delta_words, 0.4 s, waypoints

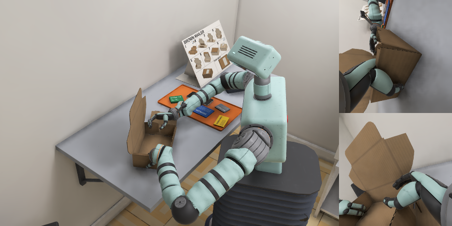R -57 1027 1304, -27 20 -94, -96 -13 25, 36, tips 19 18 104, 17 66 105, 6 68 105. L -89 1079 1107, -49 87 8, -8 4 -100, 6, tips 12 -26 103, 17 -43 105, 3 -45 104. Base. Camera 1098, 0 59 81, 100 0 0

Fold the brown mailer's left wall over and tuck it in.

R right 2 down 9 near 2 tipnear 1 open 6t494494500i500500500m497499500 L left 2 down 16 tipaway 0 close 6t502495499i500503499m501501500 B500500500
